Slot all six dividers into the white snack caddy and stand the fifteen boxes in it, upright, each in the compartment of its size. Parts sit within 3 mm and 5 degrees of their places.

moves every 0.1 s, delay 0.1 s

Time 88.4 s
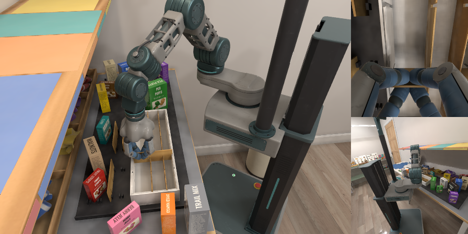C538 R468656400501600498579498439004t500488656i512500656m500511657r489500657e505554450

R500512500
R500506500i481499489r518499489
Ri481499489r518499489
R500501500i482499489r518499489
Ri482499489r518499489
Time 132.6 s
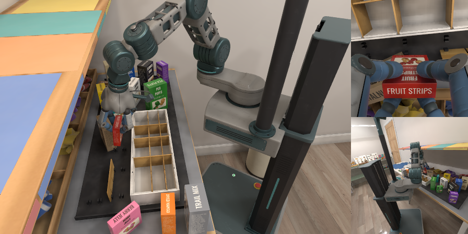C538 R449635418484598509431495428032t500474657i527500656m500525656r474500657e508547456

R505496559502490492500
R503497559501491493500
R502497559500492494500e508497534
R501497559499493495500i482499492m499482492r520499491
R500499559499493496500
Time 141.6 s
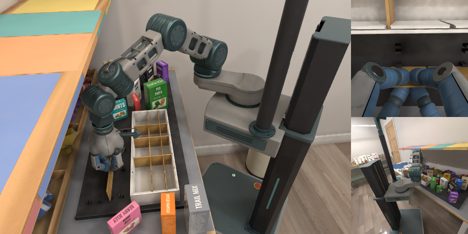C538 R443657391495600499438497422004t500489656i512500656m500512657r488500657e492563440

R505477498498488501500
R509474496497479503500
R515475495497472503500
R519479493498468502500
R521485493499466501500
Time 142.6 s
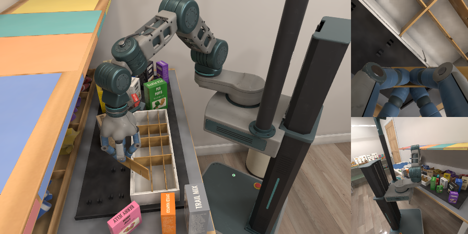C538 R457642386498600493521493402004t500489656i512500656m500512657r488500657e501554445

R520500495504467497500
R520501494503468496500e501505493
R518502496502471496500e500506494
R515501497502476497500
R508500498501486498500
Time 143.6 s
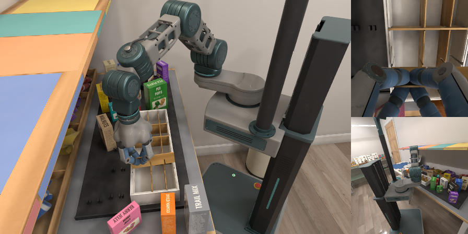C538 R470642383507600501579495439004t500489656i512500656m500511657r488500657e502555441

R500503502493501499500
R499505502495501499500
R499506501t500511494i482499489m499481488r520499488
R500507499
R500507500
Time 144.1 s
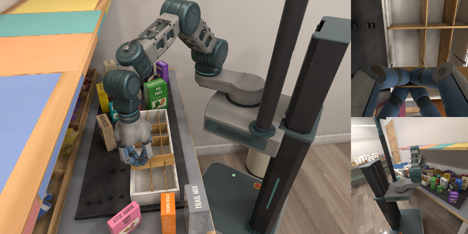C538 R469645384508600494578490438004t500489656i512500656m500511657r488500657e502555444

R500506501
R500504500
R499502500
R497501500499500501500
R498501500499500502500
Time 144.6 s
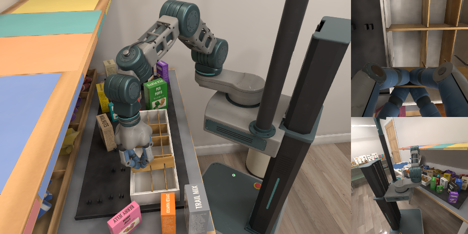C538 R469647384508600494578490438004t500489656i512500656m500511657r488500657e501556443

R501501500500500503500i482499489m499481488r520499488
R502501500500500504500i482499489m499481488r520499488
R502502500499500505500i482499489m499481488r520499488
R502504501i482499488m499481487r520499488
R502506501500500502500i482499488m499481487r520499488
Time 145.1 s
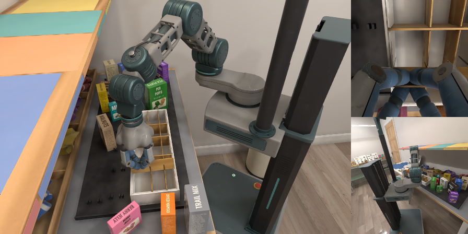C538 R469648383502600493578494438004t500489656i512500656m500511657r489500657e504555444

R501507500i482499489m499481488r520499488
R501505500i482499489m499481488r520499488
Ri482499489m499481488r520499488
Ri482498489m499481488r520498488
Ri482498489m499481488r520498488
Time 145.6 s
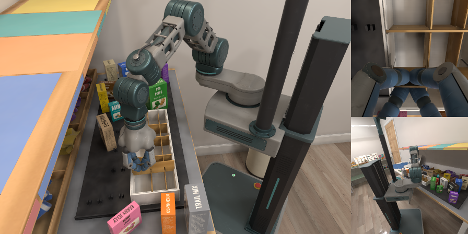C538 R470650384501600493578495438004t500489656i512500656m500511656r489500657e505555444

Ri482498489m499481488r520498488
Ri482498489m499481488r520498488
R500503500500500501500i482498489m498481488r520498488
R500509500500500502500i482498489m498481488r520498488
R501515500501500502500i482498489m498481488r520498488
R501518500i482498489m498481488r520498488
R501518499i482498489m498481488r520498488
R500514500i482498489m498481488r520498488
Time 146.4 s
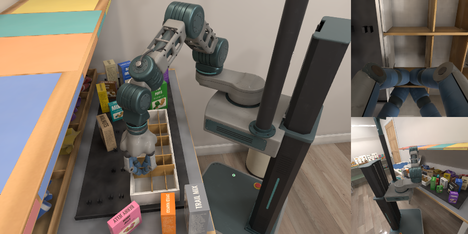C538 R470657384499600494579498438004t500489656i512500656m500511656r489500657e504558441

R500509500i482498489m498481488r520498488
Ri482498489m498481488r520498488
Ri482498489m498481488r520498488
Ri482498489m498481488r520498488
Ri482498489m498481488r520498488
Rt500508496i486498492m499485491r515498491
R500500500t500503499i495499498m499495498r505499498
R500499500t500499500i501500500m500501500r499500500
R500498500t500497500i503500500m500503500r497500500
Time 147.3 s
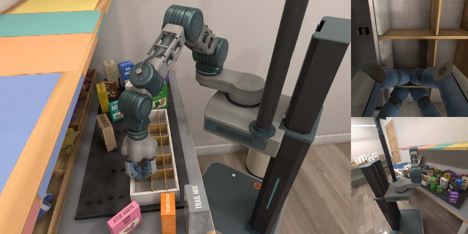C538 R470660384498600494579498438005t500488657i512500656m500512657r488500657e504559441

R500497500t500495499i505500499m500505499r495500499
R500492501t500491500i509500500m500509500r491500500
R500487501t500490500i510500500m500509500r490500499
R500485501t500495501i505500501m500505501r494500500
R500487501r498500500
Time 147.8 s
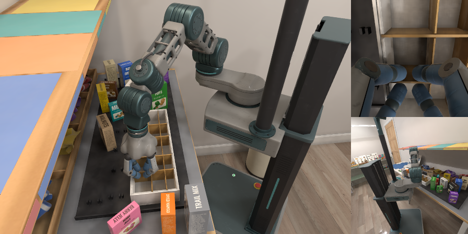C538 R470657384498600494579498438022t500479657i520500656m500520657r480500657e505557442

R500492501
hold
hold
hold
R499496492500505500500t500487500i513500500m500513500r488500500
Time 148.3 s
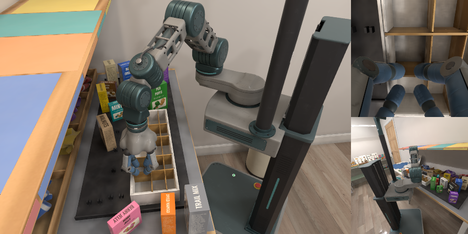C538 R470653384498600494579498438025t500478657i522500657m500522657r478500657e505556443

R497492482500510499500t500485500i515500500m500515500r486500500
R495488467501518498500
R493485455502525498500
R492484446502531498500
R491486443502534499500
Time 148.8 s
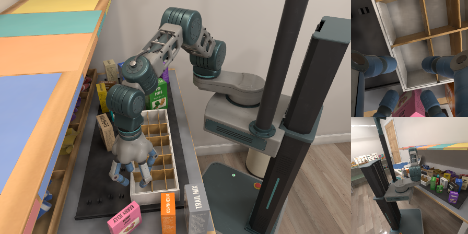C538 R467647369500600496557497418054t500463657i536500657m500536657r464500657e502558433

R490493446502535499500e491524450
R491500451502533499500e492527452
R492506464501526500500
R494507476501518501500
R497505489500509501500
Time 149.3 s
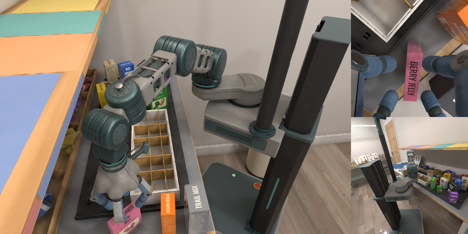C538 R463646344500600500503500400055t500463657i537500657m500537657r464500657e498571406

R499502496
hold
hold
R500500500500500500500
hold
hold
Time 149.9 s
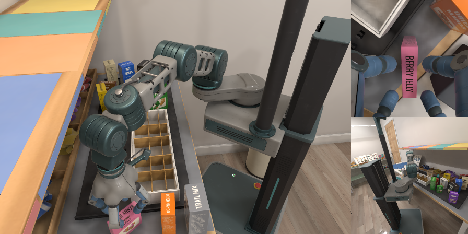C538 R462647343500600500500500400055t500463657i537500657m500537657r464500657e498572405

R500508500
R500515501
R500518501
R500514500
R500508500
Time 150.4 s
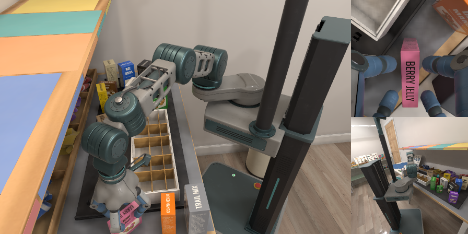C538 R462652343500600500500500400055t500463657i537500657m500537657r464500657e497574405

hold
hold
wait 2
Rt500504500i496500500m500495500r504500500
hold
Rt500504500
